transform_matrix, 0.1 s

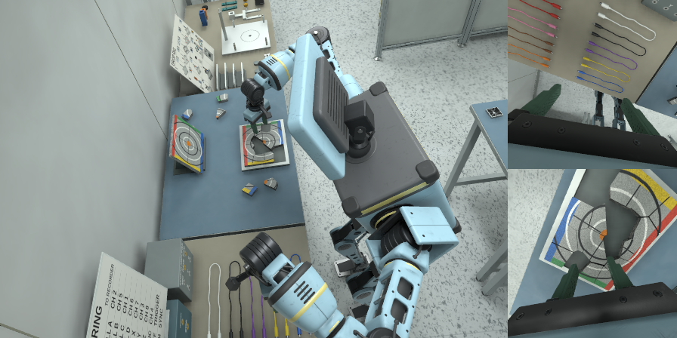R 314 -494 928, 0 0 -100, 81 59 0, 52. L 419 272 1172, -1 0 -100, 0 -100 0, 110. Base. Camera 390 623 2158, 0 -59 -80, -97 21 -15
right matrix: -0.591 0.806 -0.002 0.314 0.806 0.591 0.000 -0.494 0.001 -0.002 -1.000 0.928; gripper: 0.052
left matrix: 1.000 0.000 -0.007 0.419 0.000 -1.000 -0.001 0.272 -0.007 0.001 -1.000 1.172; gripper: 0.110
base: 0.000 0.000 0.000

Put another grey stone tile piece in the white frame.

right matrix: -0.591 0.806 -0.002 0.314 0.806 0.591 0.000 -0.494 0.001 -0.001 -1.000 0.928
left matrix: 1.000 0.000 -0.006 0.418 0.000 -1.000 0.000 0.271 -0.006 0.000 -1.000 1.172
base: -0.010 -0.015 0.018
